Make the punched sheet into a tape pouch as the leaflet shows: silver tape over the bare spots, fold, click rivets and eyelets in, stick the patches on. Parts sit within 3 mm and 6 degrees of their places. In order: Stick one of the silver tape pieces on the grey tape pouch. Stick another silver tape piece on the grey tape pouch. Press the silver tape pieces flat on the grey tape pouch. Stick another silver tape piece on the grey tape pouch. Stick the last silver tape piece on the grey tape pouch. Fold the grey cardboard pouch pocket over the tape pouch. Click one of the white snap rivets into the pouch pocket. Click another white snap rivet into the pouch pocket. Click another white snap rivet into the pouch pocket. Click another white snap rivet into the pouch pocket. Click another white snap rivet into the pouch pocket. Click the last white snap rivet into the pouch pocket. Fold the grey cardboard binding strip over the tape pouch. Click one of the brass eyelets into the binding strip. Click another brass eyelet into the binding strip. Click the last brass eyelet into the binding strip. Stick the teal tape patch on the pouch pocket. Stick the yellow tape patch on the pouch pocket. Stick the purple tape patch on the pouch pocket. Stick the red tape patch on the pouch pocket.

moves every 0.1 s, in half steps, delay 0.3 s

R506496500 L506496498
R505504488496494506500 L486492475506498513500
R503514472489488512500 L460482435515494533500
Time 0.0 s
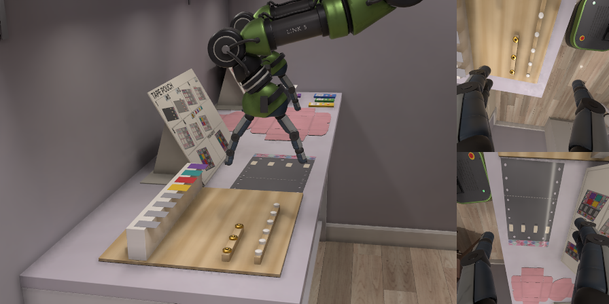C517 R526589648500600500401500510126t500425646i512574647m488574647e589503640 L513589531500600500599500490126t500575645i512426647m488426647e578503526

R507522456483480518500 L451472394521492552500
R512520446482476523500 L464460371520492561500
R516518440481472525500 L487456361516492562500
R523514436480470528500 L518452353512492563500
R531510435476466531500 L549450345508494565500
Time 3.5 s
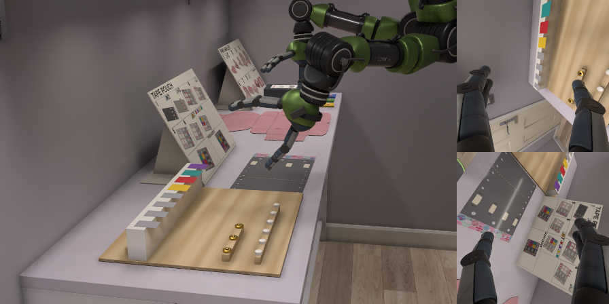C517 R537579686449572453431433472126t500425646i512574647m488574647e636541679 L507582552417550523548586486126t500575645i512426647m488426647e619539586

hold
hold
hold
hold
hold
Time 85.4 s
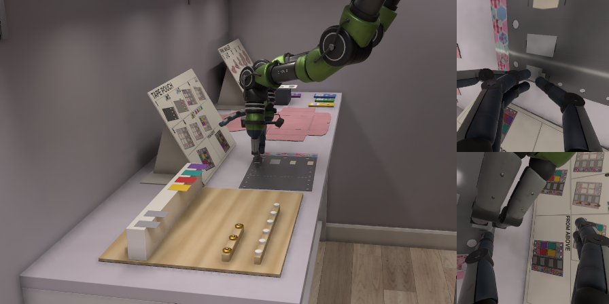C517 R505623690440562450428430499126t500425646i512574647m488574647e602543692 L517632678508591540482540410008t500513646i512488647m488488647e569543612

hold
L498502498498500500500
L498510492494500502500
L496516488490500502500
L496518486488500502500
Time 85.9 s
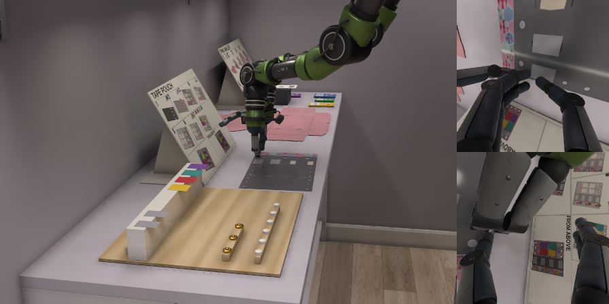C517 R505623690440563450428430499126t500425645i512574647m488574647e602543692 L518630680508591540482540410007t500513646i512488647m488488647e569543612

L496518488488500502500
L496516492490500502500
L498514496490500502500
Rt500484492 L498512498492500502500
L498508500
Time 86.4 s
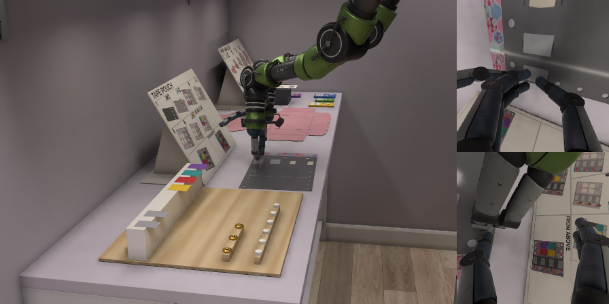C517 R505623690440563450428430499126t500425645i512574647m488574647e602543692 L517633678506594533481533408007t500513646i512488647m488488647e568542615

hold
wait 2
Rt500485491 L500502500
Lt500500499
hold
hold
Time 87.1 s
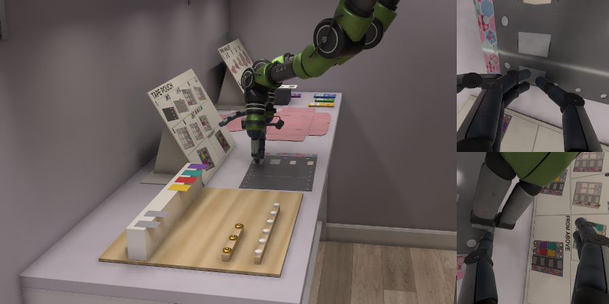C517 R505623690440562450428430499126t500425646i512574647m488574647e601543692 L517635677505596529481529406007t500513646i512488647m488488647e566539618

Rt500484491
hold
L498498496t500500501
L498492494504500500500
L496492488508500498500
L495494480514500496500
L493498476516500497500
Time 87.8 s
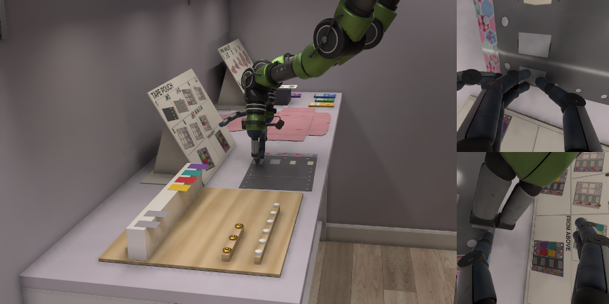C517 R505624690440562450428430499126t500425645i512574647m488574647e602543692 L517635677506596529481529406007t500513645i512488647m488488647e567540618

Rt500484492 L495502476516500497500
L496506486512500498500
L498510494506500498500
L498512500
L498510504
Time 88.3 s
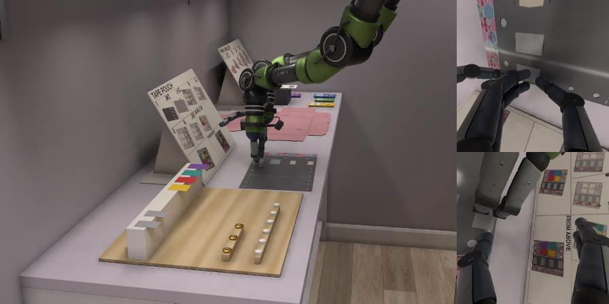C517 R505624690440562450428430499126t500425645i512574647m488574647e602543692 L516634674507593537482538409007t500513646i512488647m488488647e570544610

L500508506
L502506510
Rt500485492 L504504514t500501500
L504504514
L504504514t500502500
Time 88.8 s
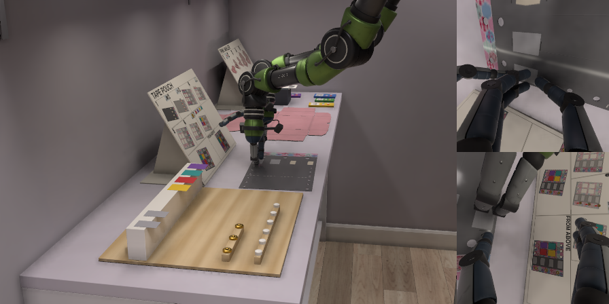C517 R505623690440562450428430499126t500425645i512574647m488574647e602543692 L516635674508591540482540410006t500511645i512488647m488488647e570544609

L502504514
L502504514
L502506512
Rt500485493
Lt500496500
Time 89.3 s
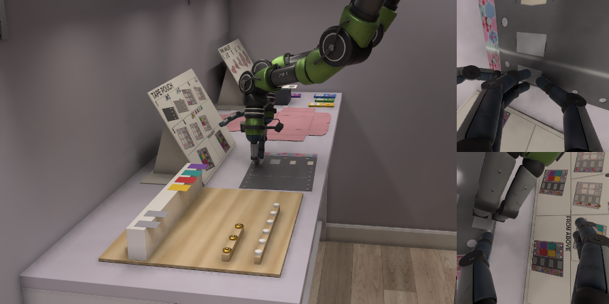C517 R505623690440563451429430499126t500425645i512574647m488574647e602543692 L517635676508592539482540410009t500514645i512488647m488488647e569543611

hold
Lt500495500
Lt500494500
Lt500493500
Lt500493499
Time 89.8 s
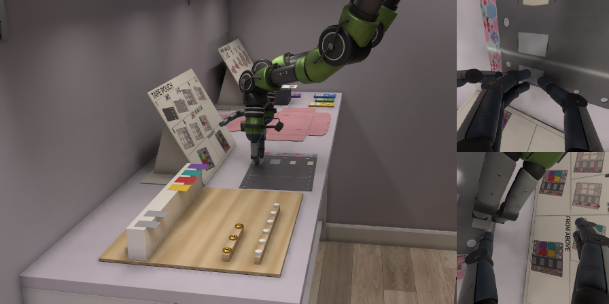C517 R505623689440563451429430499126t500424646i512574647m488574647e602543692 L517635676507592539482539410010t500516646i512488647m488488647e569543612

Lt500495499i500499500m500499500
L500508504t500502499i500493500m500492500
Rt500486491 L500506498t500503498
R506528490 L498502488t500504498m500494500
R504518492 L497496480t500504499
R502506496 L493486466508500498500t500505500
R502496498 L493478454518500497500t500503501
R504484498 L494474444528500495500t500501501
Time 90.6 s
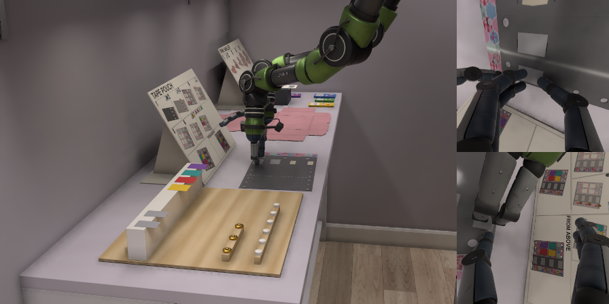C517 R506624690440563450428430499126t500426646i512574647m488574647e602543692 L517635676508592539482540410017t500516644i512482647m488482647e569544611

R506474498 L498472442530500493500
R516474491510486504500t500495498 L500474448528500495500
R529482479524468499500t500508505 L499478456524500497500
R535494469532456497500t500513507 L499486470516500499500
R535500467532454497500t500511506
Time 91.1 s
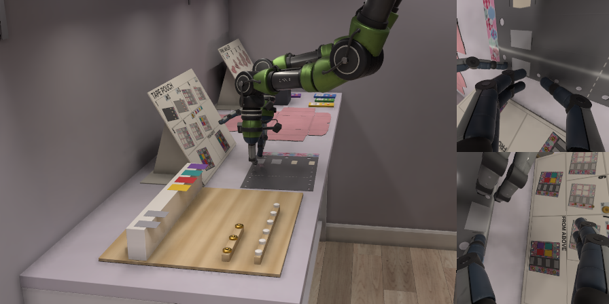C517 R505621689438560450431428500126t500412638i512574647m488574647e605545692 L515631666510585551483552416022t500521645i512481647m488481647e576550598

R525502477524466497500t500506503
hold
hold
hold
hold
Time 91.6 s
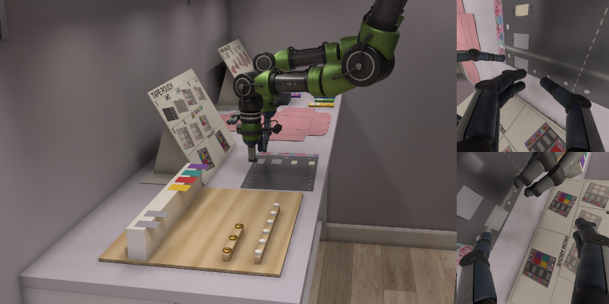C517 R511619684452571448434432468126t500424645i512574647m488574647e608547688 L515627660512579560484561423022t500520645i512481647m488481647e580552592

hold
hold
R502500498 L504500498
L506498498
R502500498
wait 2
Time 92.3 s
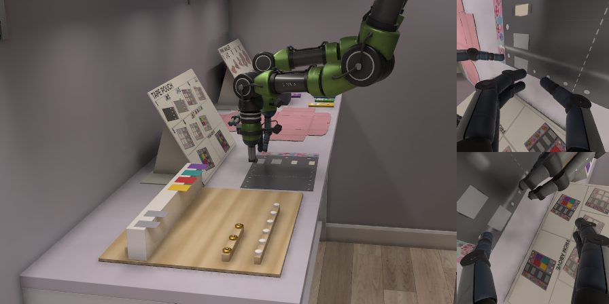C517 R512620684454572448434433465126t500424645i512574647m488574647e608547687 L515627660512579560484561423022t500520645i512481647m488481647e580552592

R500500496 L500498496
R485506476 L497490478502496500500
R471514457 L492482452504492498500
R473524459 L485474411510478498500
R487532476 L476470377516464499500
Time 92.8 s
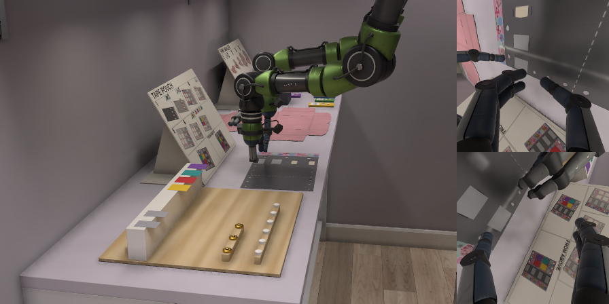C517 R512620683454572448434433465126t500424645i512574647m488574647e608547687 L515627660512579560484561423022t500520645i512481647m488481647e580552591

R498526494 L469474347520450499500
R502510498 L463480333524444501500
R504496500500502502500 L459488325524442503500
R502482496 L455494325524442507500
R499478484 L453496324524440509500
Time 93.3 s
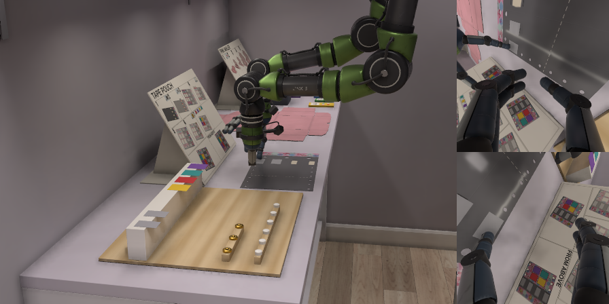C517 R507624678455573448434434465126t500426646i512574647m488574647e602544686 L510621637498572569503569428022t500520645i512481647m488481647e589554582

R497486472 L455498325522440511500
R499508474 L458498323522440513500
R500524486 L457498325520440513500
R500524496 L455498325520440515500
R502512500 L453496326517440517500
